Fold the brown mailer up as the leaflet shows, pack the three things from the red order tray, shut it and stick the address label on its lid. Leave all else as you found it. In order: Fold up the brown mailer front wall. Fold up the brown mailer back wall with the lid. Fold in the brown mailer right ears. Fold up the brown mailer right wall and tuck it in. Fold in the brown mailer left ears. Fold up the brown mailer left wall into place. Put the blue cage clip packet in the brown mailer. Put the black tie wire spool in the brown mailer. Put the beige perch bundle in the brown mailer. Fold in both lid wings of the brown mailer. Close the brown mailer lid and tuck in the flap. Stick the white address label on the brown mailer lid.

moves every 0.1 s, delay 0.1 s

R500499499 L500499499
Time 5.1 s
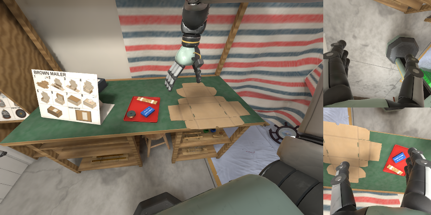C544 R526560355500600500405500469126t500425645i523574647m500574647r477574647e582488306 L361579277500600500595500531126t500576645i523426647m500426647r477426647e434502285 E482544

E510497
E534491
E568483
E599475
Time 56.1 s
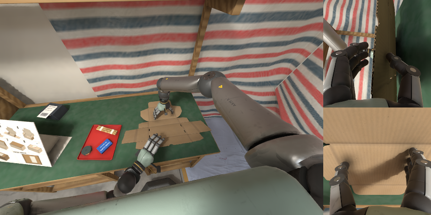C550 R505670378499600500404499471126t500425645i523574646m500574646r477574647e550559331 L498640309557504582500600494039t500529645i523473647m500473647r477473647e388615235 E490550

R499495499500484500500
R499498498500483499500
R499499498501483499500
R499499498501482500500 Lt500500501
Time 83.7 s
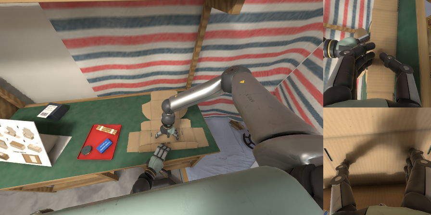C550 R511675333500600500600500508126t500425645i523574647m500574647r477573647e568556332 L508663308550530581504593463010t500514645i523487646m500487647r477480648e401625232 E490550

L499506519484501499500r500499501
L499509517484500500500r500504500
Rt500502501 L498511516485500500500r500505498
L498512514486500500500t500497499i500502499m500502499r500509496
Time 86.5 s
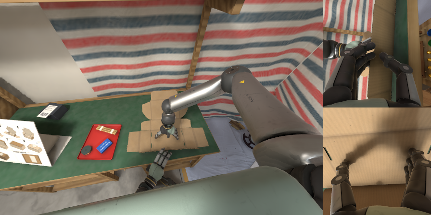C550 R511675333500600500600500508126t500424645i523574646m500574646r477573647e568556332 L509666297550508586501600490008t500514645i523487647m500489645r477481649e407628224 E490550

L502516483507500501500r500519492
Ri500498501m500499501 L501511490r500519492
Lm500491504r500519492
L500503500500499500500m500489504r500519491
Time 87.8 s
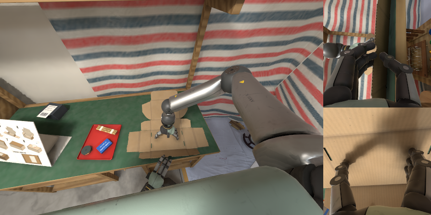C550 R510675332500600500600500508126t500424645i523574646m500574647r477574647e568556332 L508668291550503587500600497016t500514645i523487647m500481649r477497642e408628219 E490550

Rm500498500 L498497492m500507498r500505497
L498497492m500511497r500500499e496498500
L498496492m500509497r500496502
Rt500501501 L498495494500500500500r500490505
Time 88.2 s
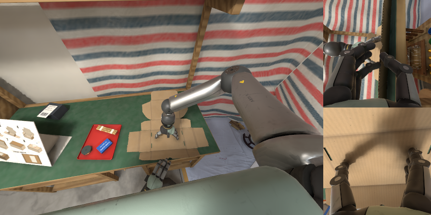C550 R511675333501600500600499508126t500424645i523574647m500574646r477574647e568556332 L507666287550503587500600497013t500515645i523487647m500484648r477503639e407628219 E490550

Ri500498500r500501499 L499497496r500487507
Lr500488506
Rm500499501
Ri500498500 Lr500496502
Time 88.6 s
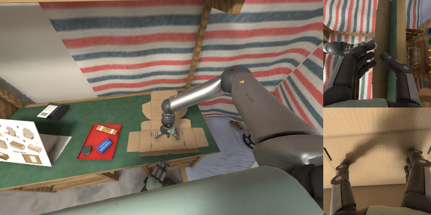C550 R511675333500600500600500508126t500424645i523574647m500574646r477574647e568556332 L506665286550503587500600497010t500514645i523487647m500487647r477490646e406627218 E490550

hold
Lr500499500
L500502502497500500500
L500506508491500499500
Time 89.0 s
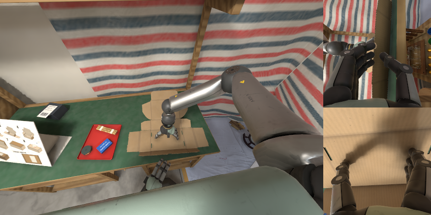C550 R511675333500600500600500508126t500424645i523574646m500574647r477574646e568556332 L507666287550504587500600495010t500515645i523487647m500487647r477488647e406627218 E490550

L499508513486500499500
L499509514485501499500
L499507514488501499500
Rt500501500 L499503515
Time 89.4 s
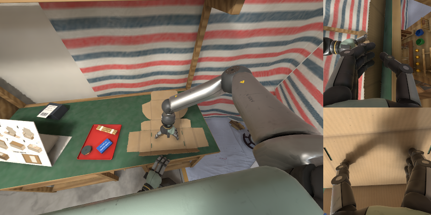C550 R511675333500600500600500508126t500424645i523574646m500574647r477574646e568556332 L506670293551520584502597476010t500515645i523487647m500487647r477487646e402626221 E490550

L499500515497500500500
Ri500498501 L499496513497500500500
L499493512495500500500r500499500
L500492512494500500500e494496512
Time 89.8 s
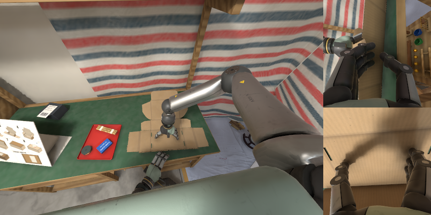C550 R511675333500600500600500508126t500424645i523574646m500574647r477574646e568556332 L505669298551525583502595470010t500515645i523487647m500487647r477488646e401625225 E490550

Ri500497502 L500493514493500500500
L499494514491500500500
Rr500499500 L498495515489500499500
Rm500498501r500499500 L499496516489500499500r500496502
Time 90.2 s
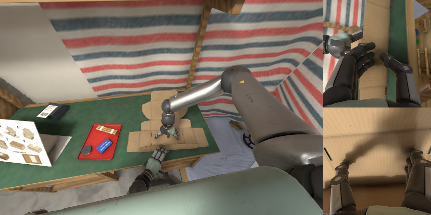C550 R511675333500600500600500508126t500424645i523574647m500574647r477574646e568557332 L505667304551535579503590458010t500515645i523487647m500487647r477490645e398623230 E490550

L499498516489500499500
Rt500502501 L499500515490500499500r500494503
Rr500500501 L499501512492500500500
Ri500497501 Lr500494503
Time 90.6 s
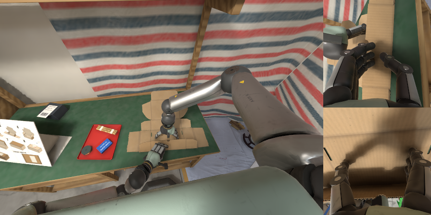C550 R511675333500600501600500508126t500424645i523574647m500574647r477574646e568557332 L504667310551545573504583445010t500515645i523487647m500487647r477489646e396621235 E490550

L500500502499500500500r500494502
Ri500497500
hold
L501500496503500500500
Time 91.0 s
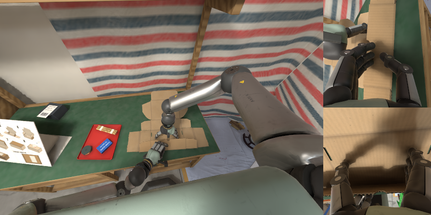C550 R511675333500600500600500508126t500424645i523574646m500574647r477574647e568556332 L504667310551546573505583444010t500515645i523487647m500487647r477486647e395621236 E490550

Ri500498501 L502499488509500501500
L503500481513500501500
Rr500500499 L503503479515500501500e508507485
L502505481514500501500r500501500
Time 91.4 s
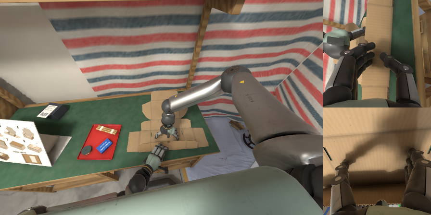C550 R511675333500600500600500508126t500424645i523574646m500574647r477574647e568556332 L505666304551534579503591459010t500515645i523487647m500487647r477483648e398623230 E490550

L502506483511500501500r500502500
L501505484507500501500r500503499
L498501486503500500500r500503499
Rr500499501 L497498486
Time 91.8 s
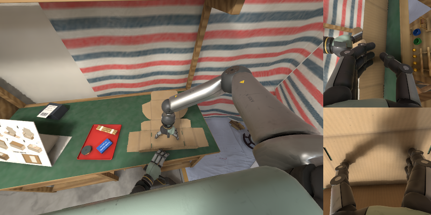C550 R511675333500600500600500508126t500424645i523574646m500574647r477574646e568556332 L505668297550525583502595469010t500515645i523487647m500487647r477485647e400624225 E490550

Ri500499501m500499500 L497497485
L498497489
L499499495
L500500499
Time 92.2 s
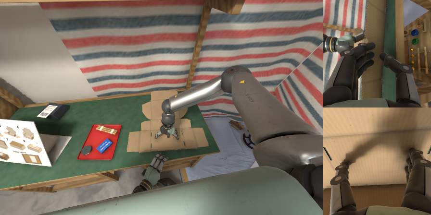C550 R511675333500600500600500508126t500424645i523574647m500574646r477574646e568557332 L504667293550525583502595469010t500515645i523487647m500487647r477486647e399624222 E490550

hold
Rm500498501
hold
hold
hold
Rr500498501 L501500500
hold
Rt500502501
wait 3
Ri500498500e503506500 L500499499e498504502
Re504507500 Le496508502
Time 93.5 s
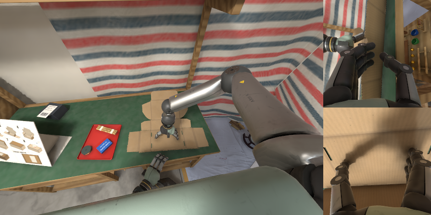C550 R511675333500600500600500508126t500424645i523574647m500574647r477574647e568557332 L504667293550525583502595469010t500515645i523487647m500487647r477486647e398624222 E490550

R501503499e505508500 L501499500e496511501
Re505508500 Le496513500
Re505509500 Le495515500
Ri500499501e505509500 L500499499e495516500
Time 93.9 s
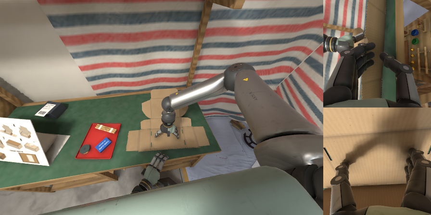C550 R511668333500600500600500508126t500424645i523574646m500574647r477574647e570553332 L504661293550526582502595469010t500515645i523487647m500487647r477486647e397624223 E490550

Re505509499 Le496517500
Re505510499 Le496518500
Re505510499 Le497518500
Re505509499 Le498516500
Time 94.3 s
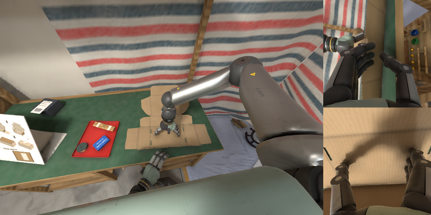C550 R511660333500600500600500508126t500424645i523574647m500574646r477574647e572547332 L504652293550526582502595469010t500515645i523487647m500487647r477486647e395622222 E490550

R501504498e504508499 Le498514500
Re503508499 Le499512500
Re503507499 L501500500e499509500
Rr500497500 L501501499
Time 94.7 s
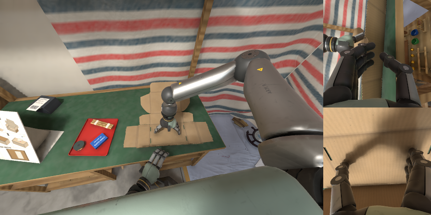C550 R511653333500600500600500508126t500424645i523574647m500574646r477574647e573543332 L504646293550526583502595469010t500515645i523487647m500487647r477486647e395621222 E490550

Rm500498501
hold
Rr500498501
L500500500
hold
L498499499499500499500t500502500i500499500m500499500r500499500
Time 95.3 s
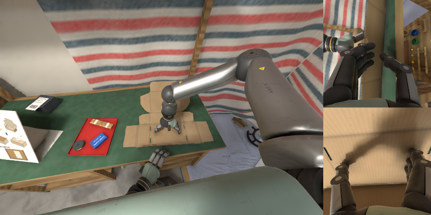C550 R511653332500600500600500508126t500424645i523574647m500574647r477574646e573542332 L504645293550525583502595469010t500515645i523487647m500487647r477486647e395621222 E490550

R502502499 L487497496494502497500t500505500i500495500m500495500r500496500
R502501499r500498501 L476496493490503494500t500508500i500492500m500492500r500492500
R501499499i500499500r500498502 L472495492488504493500t500511500i500489500m500489500r500490500
R501498497 L473494492488504492500t500512500i500488500m500489500r500489500
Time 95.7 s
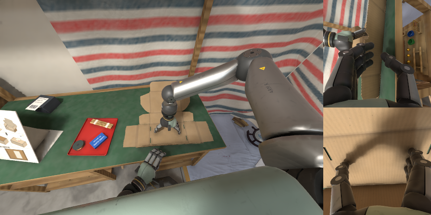C550 R511653332500600500600500508126t500424645i523573647m500573647r477573647e573542331 L497644291554530578507591459020t500520645i523482647m500482647r477481647e383611222 E490550

R503498492r500499501 L472494493488504492500t500512500i500488500m500488500r500488500
R504498487t500500501i500501500m500501500r500501500 L472495492488504492500t500512500i500488500m500488500r500488500
R505498484t500499499r500501499 L472495492488504493500t500512500i500489500m500489500r500489500
R505498484t500499499m500501499r500501499 L472495493488504492500
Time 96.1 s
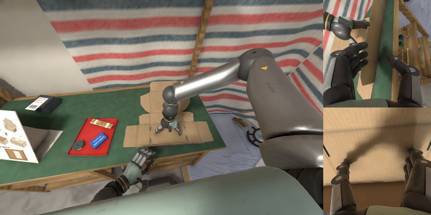C550 R512652329500600500600500508126t500425646i523573647m500573647r477573648e575542331 L485642287563537569515581443048t500533645i523468647m500468647r477468647e368592221 E490550

R505499485r500501499 L468495498487505492500
R505499487 L466495502486505492500
R504501492 L464495504486505491500
R502502497 L464495504486505491500
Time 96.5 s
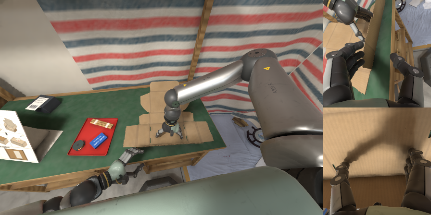C550 R514652323500600500600500508126t500425645i523574647m500574646r477574647e577542331 L471640287571541556519566427059t500539645i523462647m500463647r477463647e359569218 E490550

R500503499 L464496505485504491500
R500503499 L467496509485504491500
R501503499 L480496524486505491500
R501503499 L492496539486505491500
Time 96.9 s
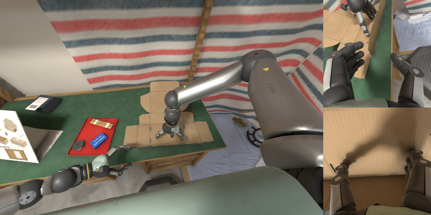C550 R514653323500600500600500508126t500424645i523574647m500574646r477574646e577543331 L456639290580542542522546414060t500540645i523462647m500462647r477462647e358560217 E490550

R501503499 L497497546485505492500
R502503499m500500501 L497497547485505492500
Ri500499500 L496497547486504491500e507523542
L497497547486504491500
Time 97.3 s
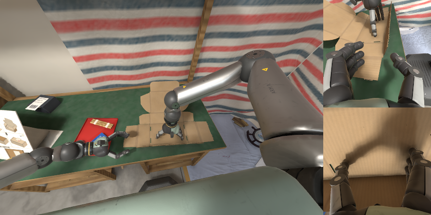C550 R514653323500600500600500508126t500424645i523575647m500575646r477575646e576543331 L454637310589537527520522405060t500540645i523462647m500462647r477462647e360571232 E490550

Rr500499501 L497497546486504492500
Rt500501501m500499500 L499497545486504492500
L501499544489503494500
Rr500498500 L504501543492503496500
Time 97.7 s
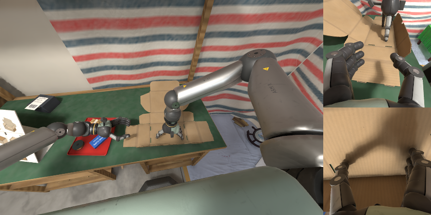C550 R514652323500600500600500508126t500424645i523574646m500574647r477575647e576542331 L453635329594530515515500401060t500540645i523462647m500462647r477462647e367578252 E490550

Rm500499500 L505502542494502497500
L505502543494502497500
L505504543494502496500
L505504543493501496500
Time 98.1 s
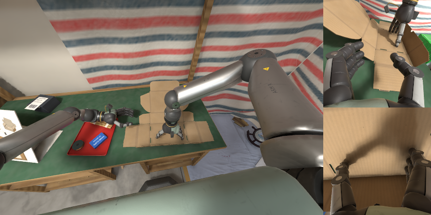C550 R514652323500600500600500508126t500424645i523574646m500574646r477574646e577542331 L454636348596525508511489401060t500540645i523462647m500462647r477462647e379581272 E490550

Ri500499501 L504504541493501497500
L504502536495501497500
Rr500498501 L503500522497501499500
hold
